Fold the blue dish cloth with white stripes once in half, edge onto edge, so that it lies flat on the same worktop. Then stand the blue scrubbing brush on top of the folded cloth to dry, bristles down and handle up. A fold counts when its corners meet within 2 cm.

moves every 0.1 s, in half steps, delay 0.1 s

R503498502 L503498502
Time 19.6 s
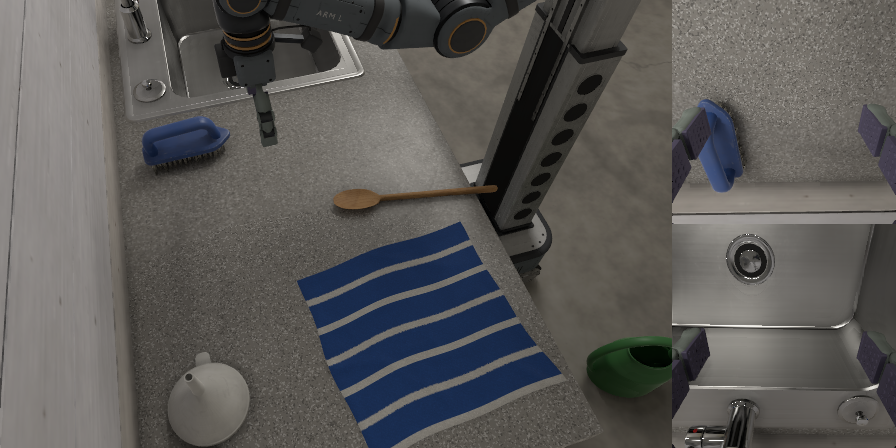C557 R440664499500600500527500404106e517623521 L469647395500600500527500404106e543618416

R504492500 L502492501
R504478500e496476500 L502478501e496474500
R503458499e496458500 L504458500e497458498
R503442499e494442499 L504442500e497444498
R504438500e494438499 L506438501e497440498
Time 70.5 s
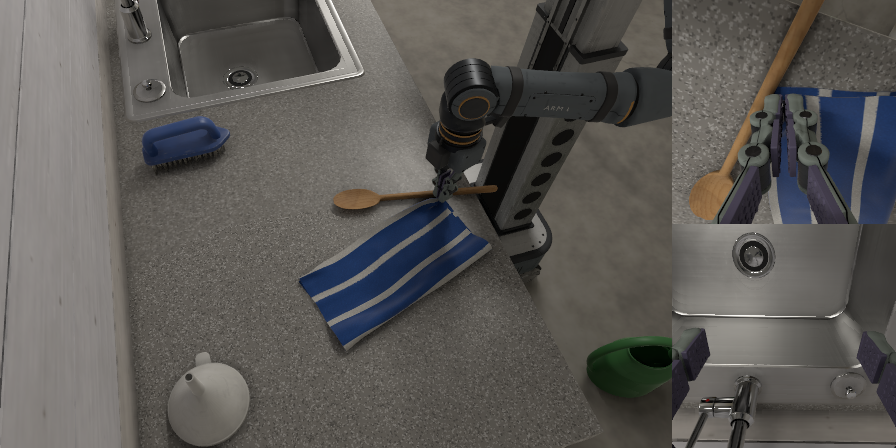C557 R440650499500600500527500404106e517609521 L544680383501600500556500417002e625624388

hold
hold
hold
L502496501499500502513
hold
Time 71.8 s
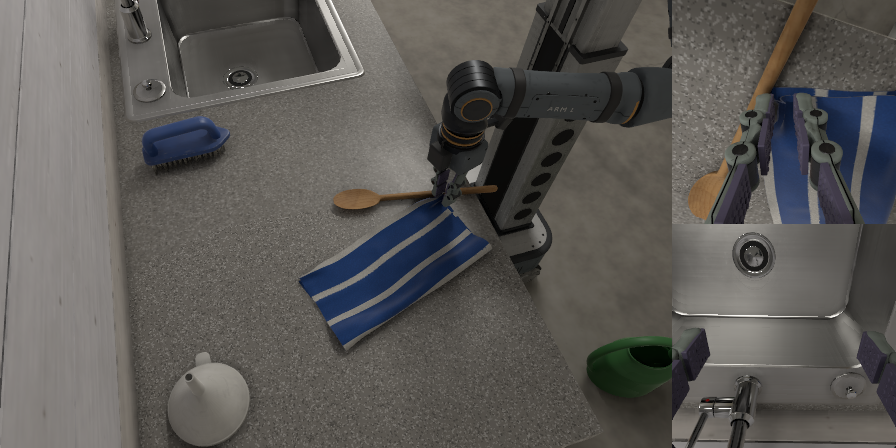C557 R440650499500600500527500404106e517609521 L545681383500600500555500417015e626623387

L500474496
L496470483
L491476469
L485486456
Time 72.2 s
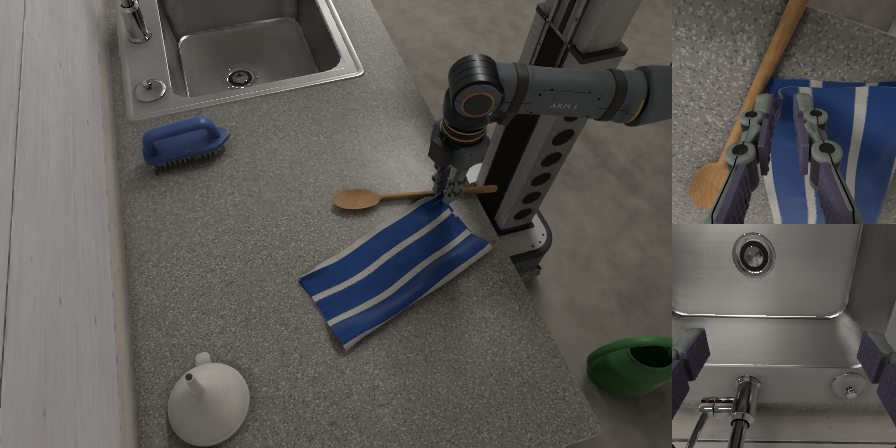C557 R440650499500600500527500404106e517609521 L544677381500600500555500417015e626620384

L483500447
L481508444
L486518454
L490528470
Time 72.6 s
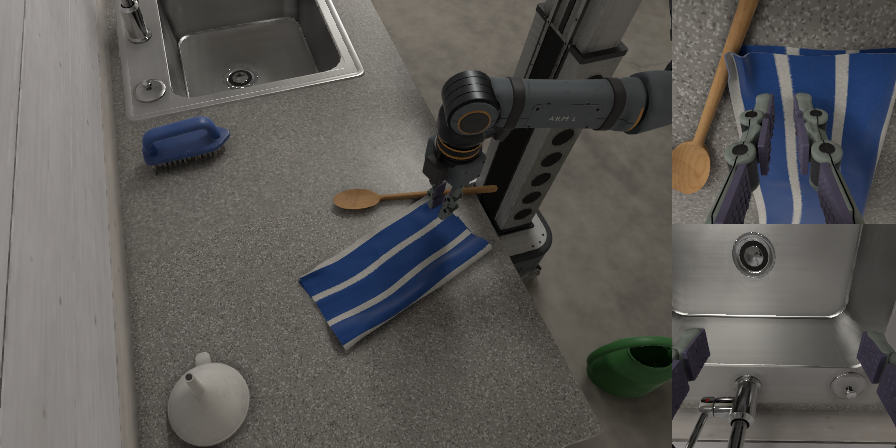C557 R440650499500600500527500404106e517609521 L541677372500600501555500417015e623618381

L497534486
L500532496
L502524501
L502516501
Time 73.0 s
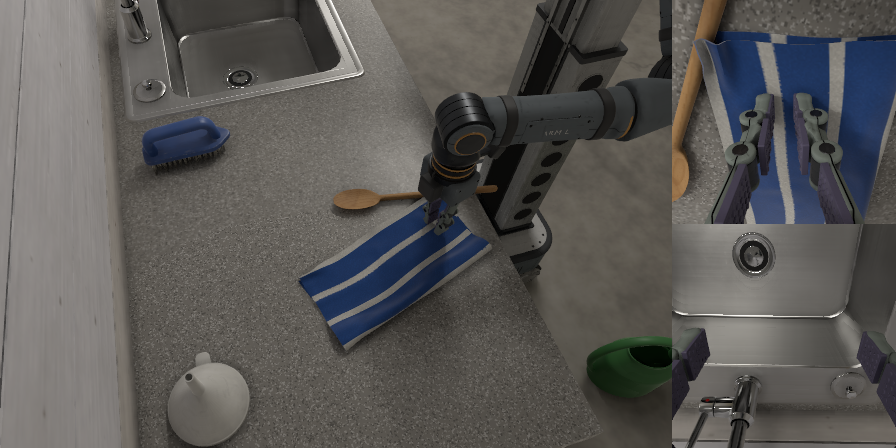C557 R440650499500600500527500404106e517609521 L540683369500600501555500417015e620621383

L502510504
hold
L504500500
L508500495
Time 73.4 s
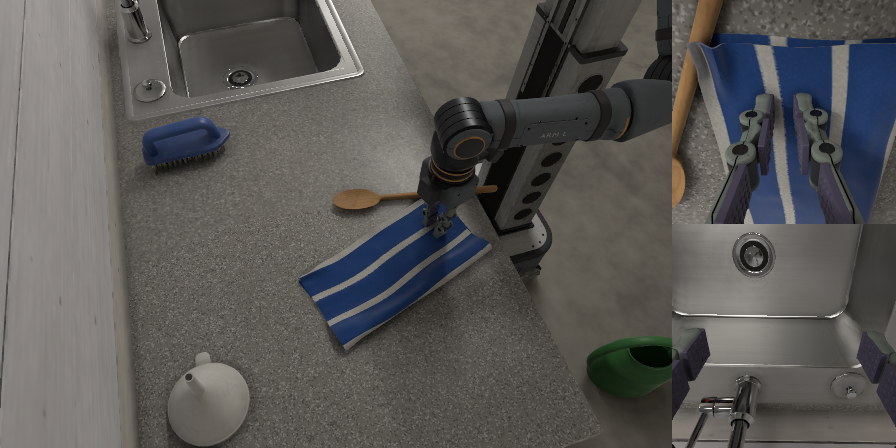C557 R440650499500600500527500404106e517609521 L540685369500600500555500417015e620623385

L508500491
L510500487
L513500487
L514500485
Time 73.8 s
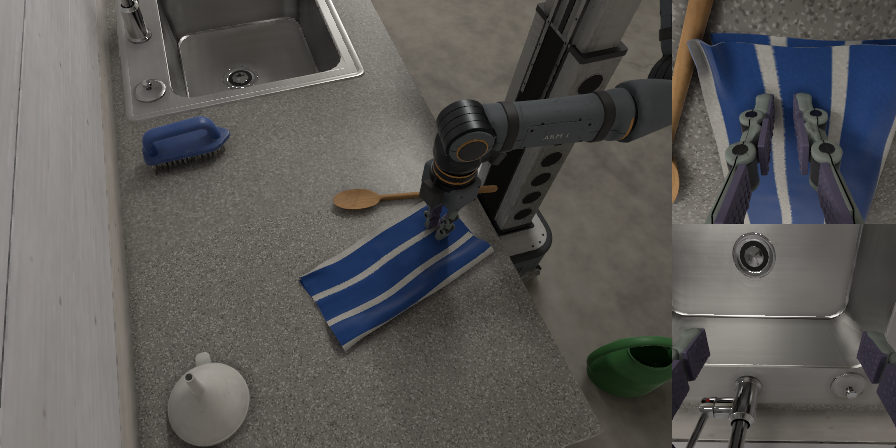C557 R440650499500600500527500404106e517609521 L541685368500600500555500417015e621622384

L512500488
hold
hold
L503500499
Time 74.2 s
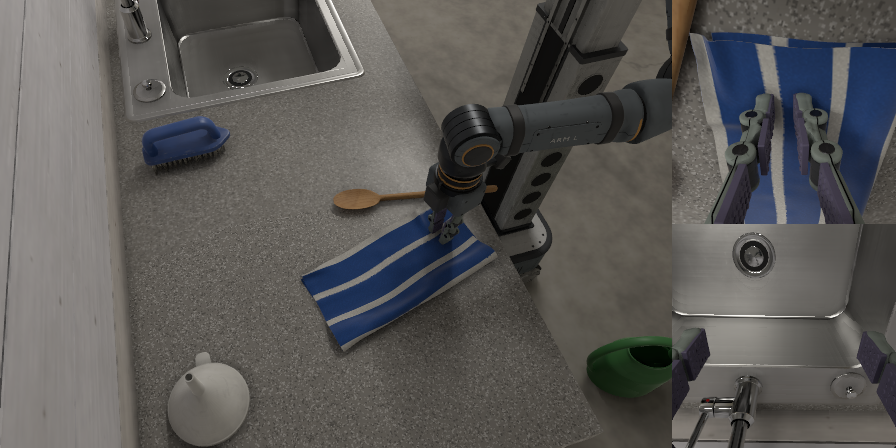C557 R440650499500600500527500404106e517609521 L542685366500600500555500417015e622620382

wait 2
L502476501
L498452503500502500504
L474428515499502506500
L448418527498504511507
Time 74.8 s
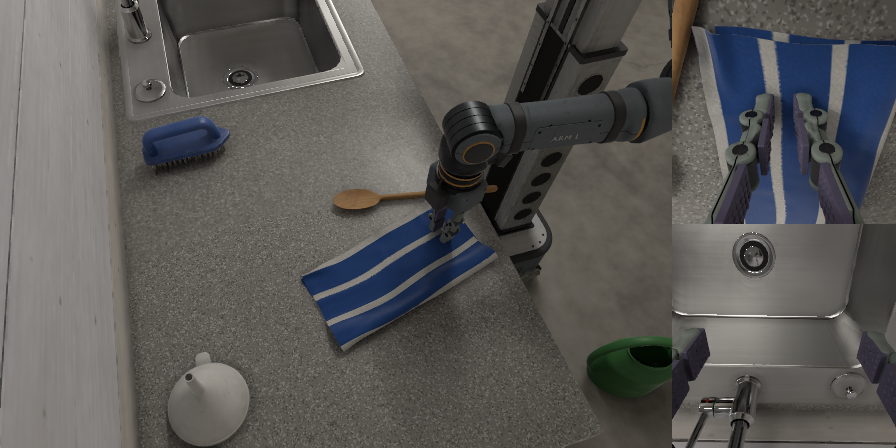C557 R440650499500600500527500404106e517609521 L542682366500600500555500416016e622618380

L420418542497504517500
L400424551496506518506
L386438559495506523500
L380452562494506525506
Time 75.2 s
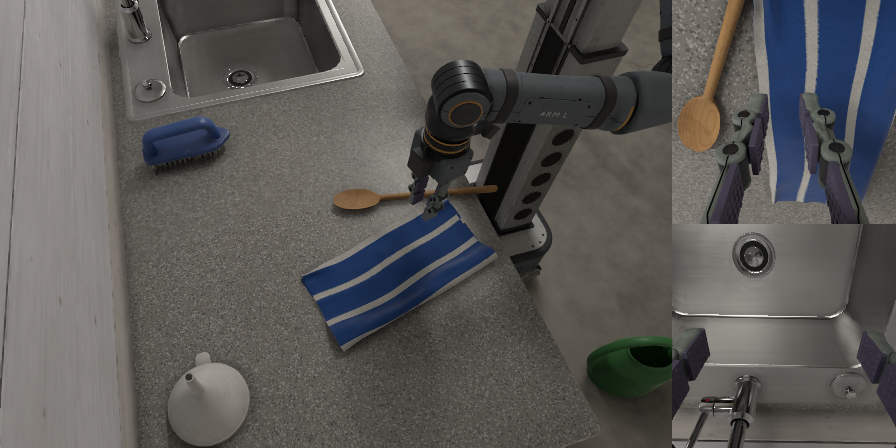C557 R440650499500600500527500404106e517609521 L531669371492600499553503415028e616620381

L376462565496506526500
L376468565496506526506
L373470565495506527500
L373470565495506527505
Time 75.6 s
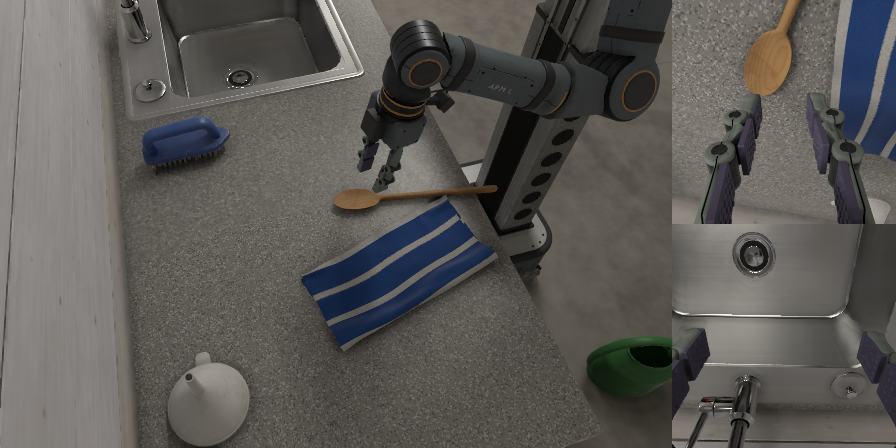C557 R440650499500600500527500404106e517609521 L510662381479598497549508413038e599632396

L373470565495508527500
L373472565495508527505
L373476565494508529500
L373480565494506529500
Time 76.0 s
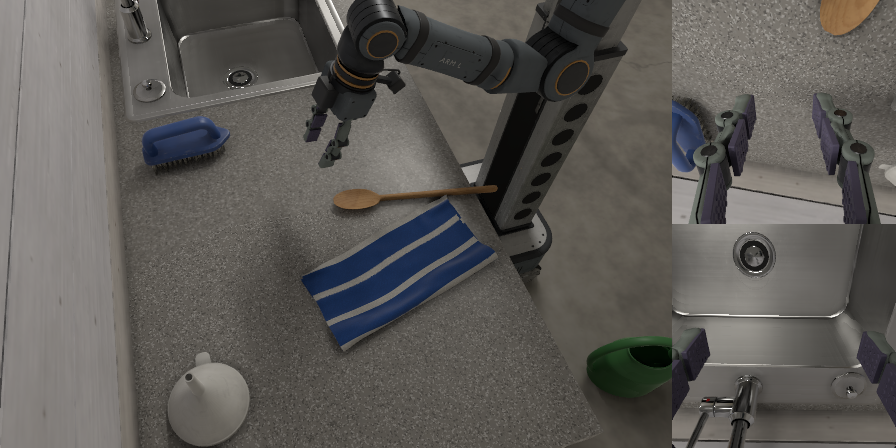C557 R440650499500600500527500404106e517609521 L491658390466594496545512411045e582635412

L373486565494506529500
L374496564495506527500
L375506562495506527500
L381514561495506527503
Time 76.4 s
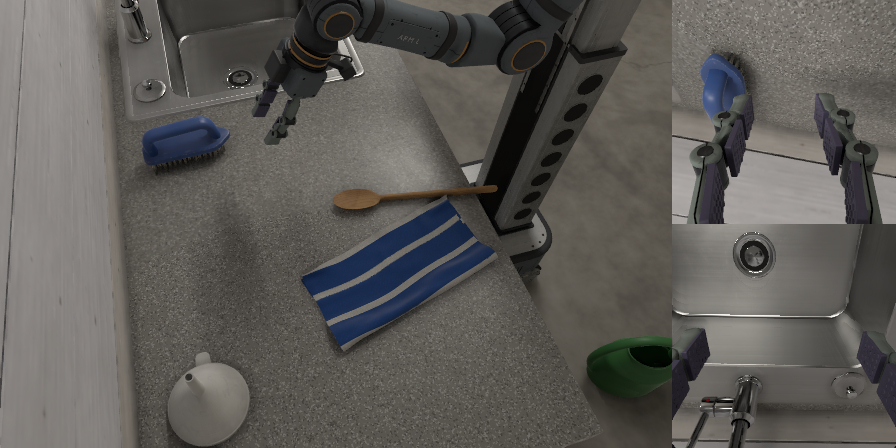C557 R440650499500600500527500404106e517609521 L467655402451587495538517409048e570633425

L394516554494506525503
L408514547495506523503
L428510538496504518500
L447508529498504515500
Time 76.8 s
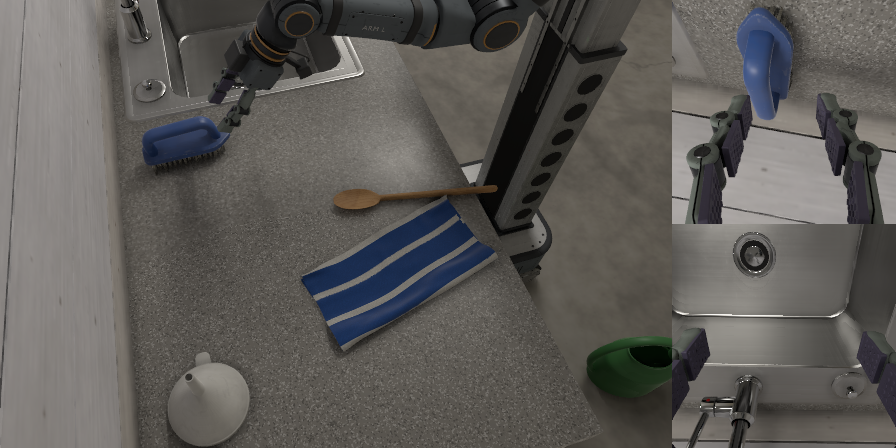C557 R439650499500600500527500404106e517609521 L448658411440580494533519407051e561627432

L471506517
hold
hold
hold
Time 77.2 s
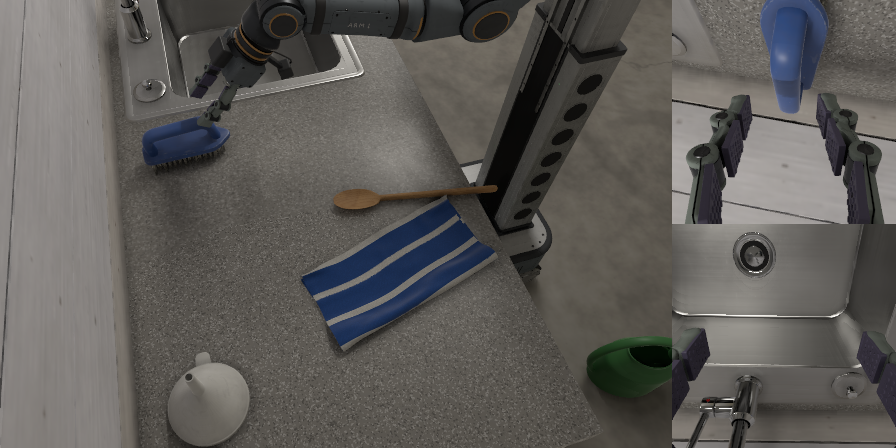C557 R440650499500600500527500404106e517609521 L440659415435576495530519407051e558625433

hold
hold
hold
L503498499
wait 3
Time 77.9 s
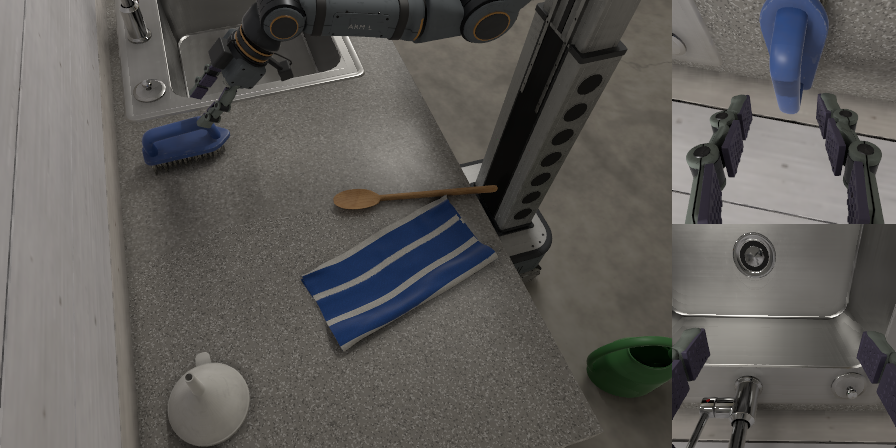C557 R440650499500600500527500404106e517609521 L440659415435575495530520407051e558625433

hold
L503498499
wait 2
L490508494499502502500
L477520488499504502497
L465534488
L460542492500502500496
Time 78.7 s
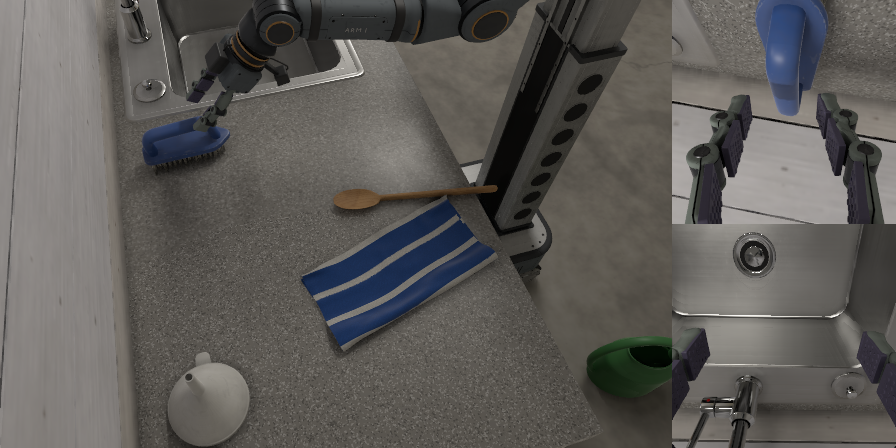C557 R440650500500600500527500404106e517609521 L438661414434575495529519406050e556624432

L464540497
L472534499
L482522498
L491514499
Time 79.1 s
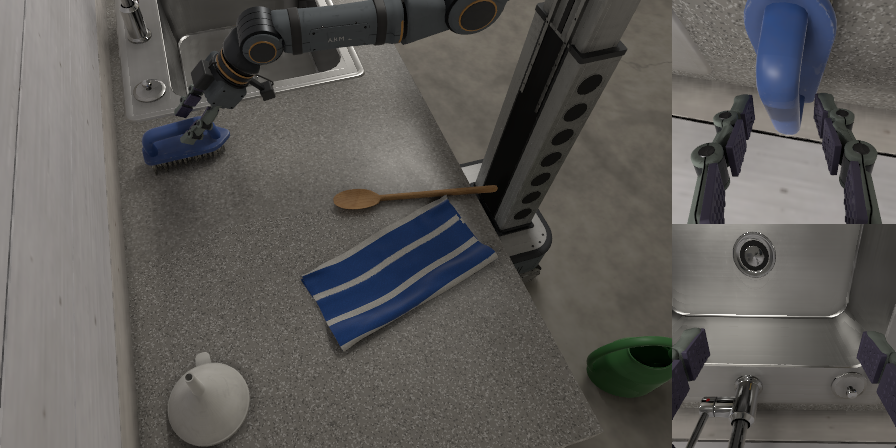C557 R439650499500600500527500404106e517609521 L432668413434575496528519406047e550617429

hold
hold
hold
L504498500499500502460
